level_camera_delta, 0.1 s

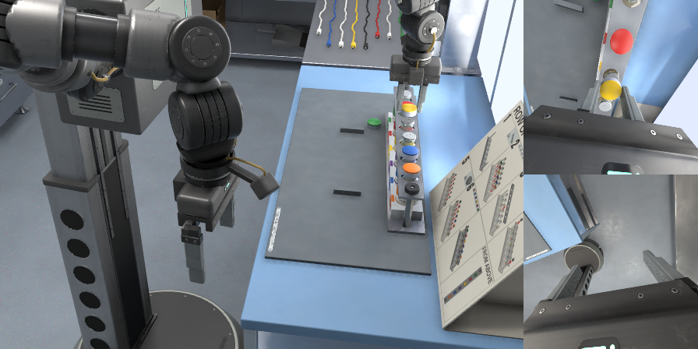R -69 596 673, 0 100 0, -28 0 -96, 110. L 351 750 1342, 0 100 0, 99 0 -15, 36. Base. Camera 915, 0 58 82, 100 0 0

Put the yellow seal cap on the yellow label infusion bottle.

R500500499 L501507501500500500491 B500500500
